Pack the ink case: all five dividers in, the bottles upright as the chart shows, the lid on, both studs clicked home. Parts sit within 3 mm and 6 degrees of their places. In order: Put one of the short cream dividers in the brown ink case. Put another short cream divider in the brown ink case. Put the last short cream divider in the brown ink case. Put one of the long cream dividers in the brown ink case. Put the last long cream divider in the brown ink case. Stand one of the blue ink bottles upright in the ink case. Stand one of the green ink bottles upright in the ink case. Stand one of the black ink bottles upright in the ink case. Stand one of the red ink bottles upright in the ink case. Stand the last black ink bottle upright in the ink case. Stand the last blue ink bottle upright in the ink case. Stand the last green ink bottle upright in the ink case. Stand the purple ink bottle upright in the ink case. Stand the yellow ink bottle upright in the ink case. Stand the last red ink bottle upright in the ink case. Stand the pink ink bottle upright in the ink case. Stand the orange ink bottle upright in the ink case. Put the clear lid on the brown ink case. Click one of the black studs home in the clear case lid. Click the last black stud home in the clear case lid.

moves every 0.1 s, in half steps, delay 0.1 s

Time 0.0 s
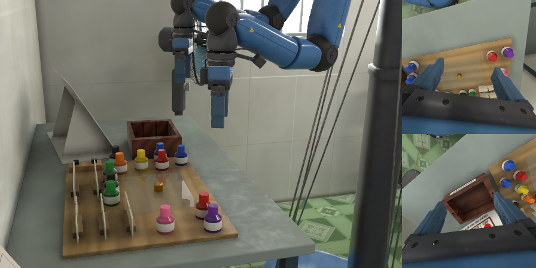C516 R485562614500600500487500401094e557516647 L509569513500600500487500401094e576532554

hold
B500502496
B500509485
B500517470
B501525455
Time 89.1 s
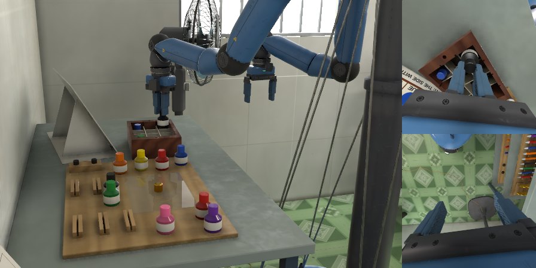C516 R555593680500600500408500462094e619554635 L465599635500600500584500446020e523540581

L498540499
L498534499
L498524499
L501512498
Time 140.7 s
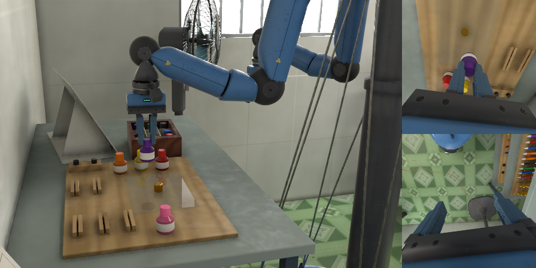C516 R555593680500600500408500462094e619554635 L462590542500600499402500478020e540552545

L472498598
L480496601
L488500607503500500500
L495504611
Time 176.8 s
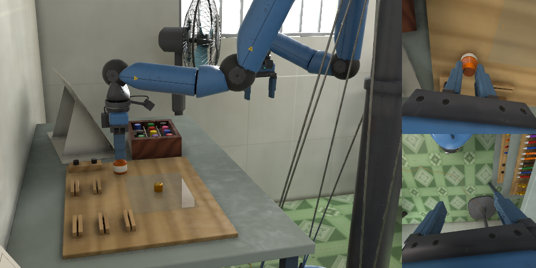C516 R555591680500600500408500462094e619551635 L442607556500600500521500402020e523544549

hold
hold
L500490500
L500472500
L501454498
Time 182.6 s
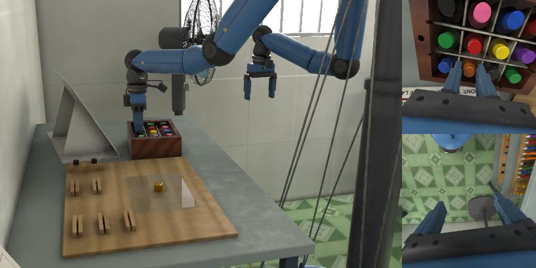C516 R555591680500600500408500462094e619551635 L446608622500600500521500402030e512533578

L506458495
L509460480
L516472457
L522482427500498500500
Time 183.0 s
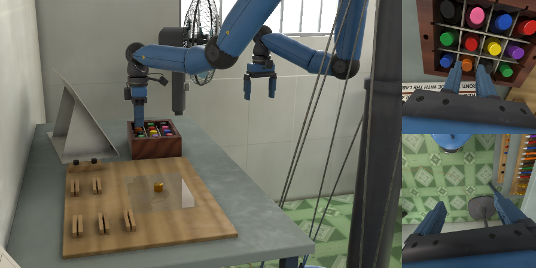C516 R555591680500600500408500462094e619551635 L448601619500600500521500402030e516537574

L527490404500498500509
L525496395
L525500395
L524502394498498499500
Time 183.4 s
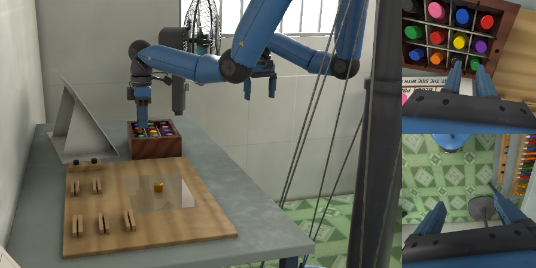C516 R555591680500600500408500462094e619551635 L453599599500600501522501402030e527545561

L522500393
L524500394498498499500
L528500395
L528502395500498500500
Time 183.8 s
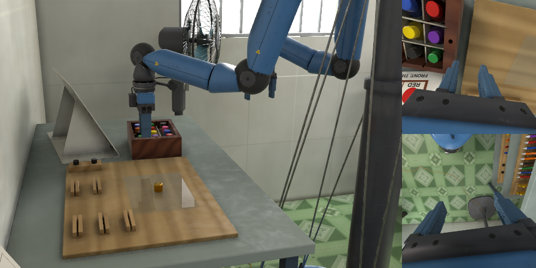C516 R555591680500600500408500462094e619551635 L458599576500600501523501403039e537549552

L525506395
L525506395498498499500
L524504397
L524504394497498500500
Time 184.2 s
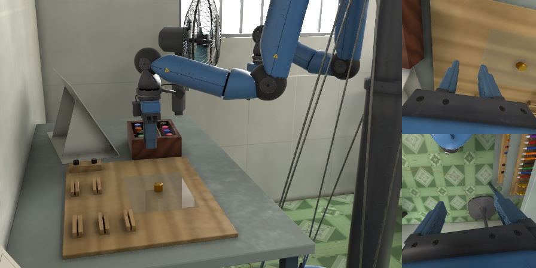C516 R555591680500600500408500462094e619551635 L464599553500600501525501403039e545550547

L524506394
L522508403
L520514416498498499500
L515526434
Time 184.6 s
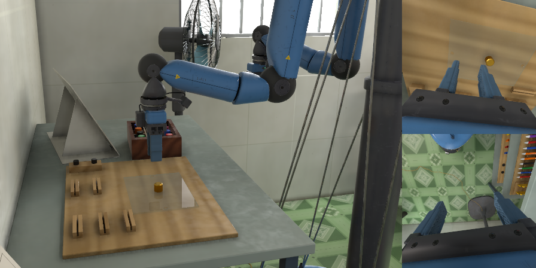C516 R555591680500600500408500462094e619551635 L469601531500600501525501403039e549551545

L511538454
L506538475
L503532490
L501518496
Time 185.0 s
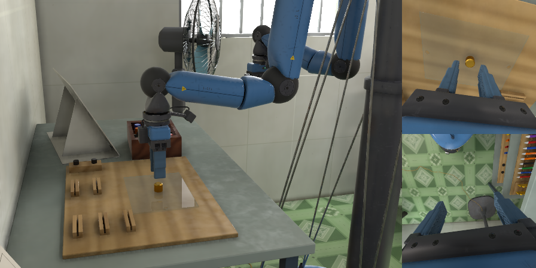C516 R555591680500600500408500462094e619551635 L471608523501600500526500403039e550551544

hold
hold
L500512500
L500526500
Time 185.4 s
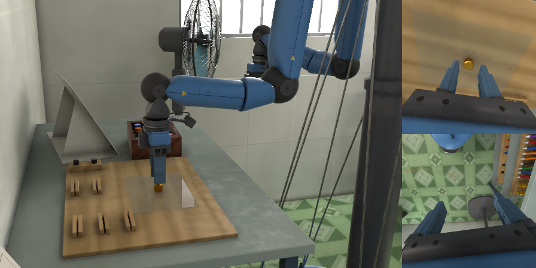C516 R555591680500600500408500462094e619551635 L471610522500600500526500403039e550551544

L498528499
L498524499
L500514500
hold
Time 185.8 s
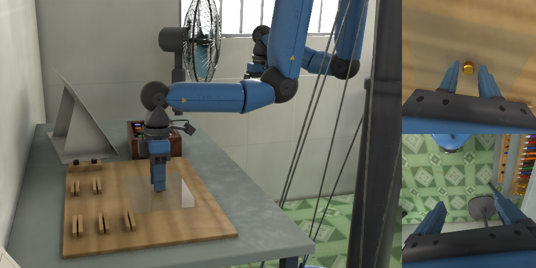C516 R555591680500600500408500462094e619551635 L471616522501600500526500403039e549551544

hold
L500500500500500500461
L500500500
hold
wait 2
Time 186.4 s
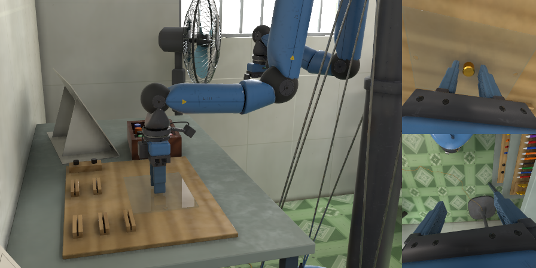C516 R555591680500600500408500462094e619551635 L471616522500600500526500403035e549551544

hold
hold
hold
L500496500
L502484501
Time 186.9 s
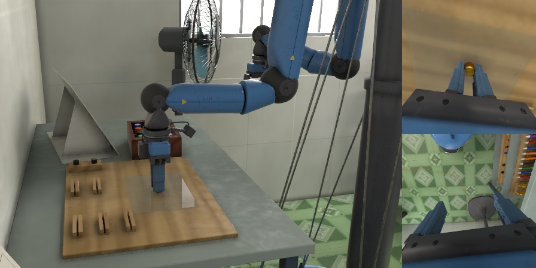C516 R555591680500600500408500462094e619551635 L471616522501600500526500403020e549551544

L502468501
L499448502
L499434504
L499438504
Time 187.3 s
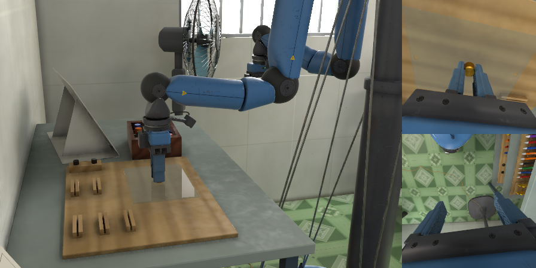C516 R555591680500600500408500462094e619551635 L471606523500600500526500403020e550551544

L500454500
L500474497
L500492500
hold
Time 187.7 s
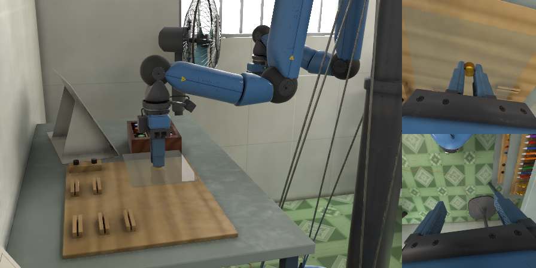C516 R555591680500600500408500462094e619551635 L471600523500600500526500403020e549551544

hold
L499490519
L497482542
L493484571
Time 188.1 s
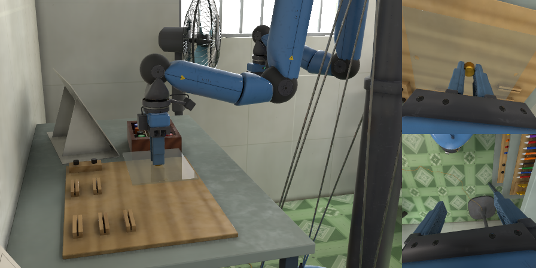C516 R555591680500600500408500462094e619551635 L471598527500600500526500403020e549551545

L489492595502502501500
L488496607
L486498610
L484498609500502500500
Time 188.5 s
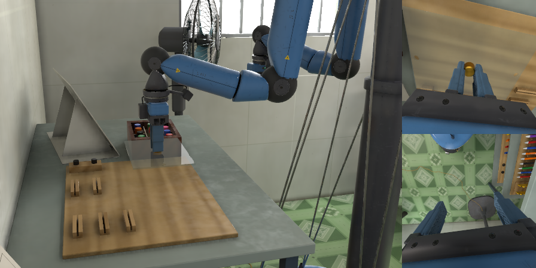C516 R555591680500600500408500462094e619551635 L468597550500600500525500403020e548551547

L485498604
L489500602503502500500
L490500603
L486502606502502501500
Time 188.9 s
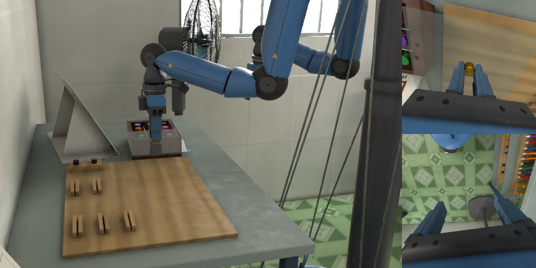C516 R555591680500600500408500462094e619551635 L465597573500600500524500403020e542550551

L482502608
L483500610
L483496610503502500500
L481496609
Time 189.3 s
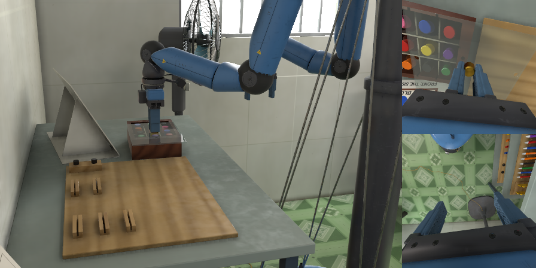C516 R555591680500600500408500462094e619551635 L462598597500600500523500403020e533547560

L484496606500502500500
L488498592
L491502572
L494510543
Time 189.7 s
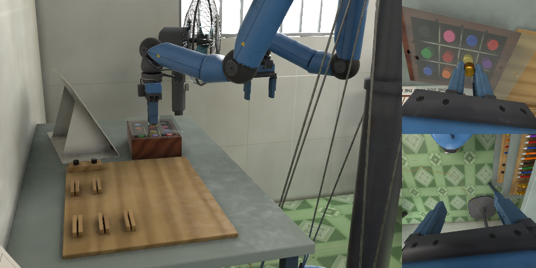C516 R555591680500600500408500462094e619551635 L459598617500600499522499402020e525542570

L497516518
L499510504
L500502500
hold
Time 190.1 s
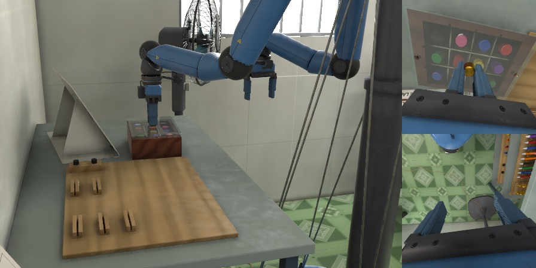C516 R555591680500600500408500462094e619551635 L459601619500600500522500402020e524541572

hold
hold
L500500500
L500504500
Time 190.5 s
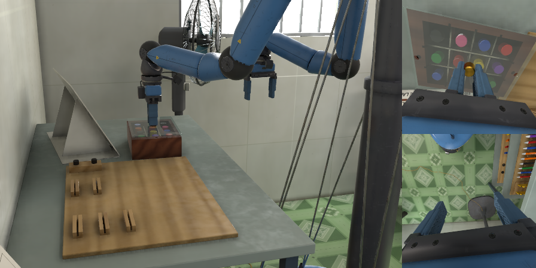C516 R555591680500600500408500462094e619551635 L459601619500600500522500402020e524541572

L498504499
hold
L500498500
hold
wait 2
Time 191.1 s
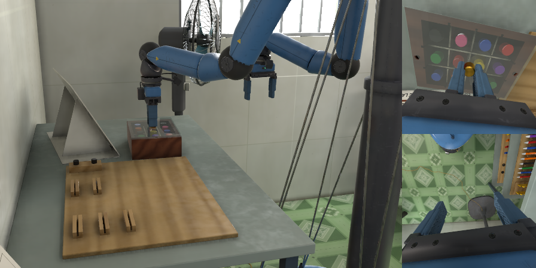C516 R555591680500600500408500462094e619551635 L458602619500600500522500402020e524541572

hold
hold
L503498500
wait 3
L497498500
L496500499
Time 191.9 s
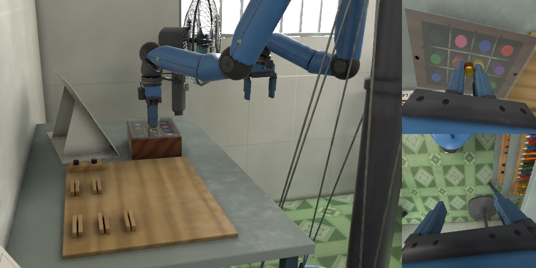C516 R555591680500600500408500462094e619551635 L459602619500600500522500402020e524541572

hold
hold
hold
L500500500
L499502502500500500515
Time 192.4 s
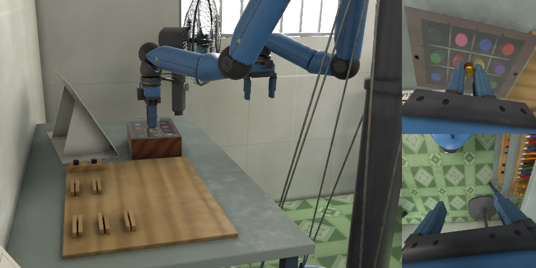C516 R555591680500600500408500462094e619551635 L458602619500600500522500402020e524541572

L499500502500500500511
hold
hold
hold
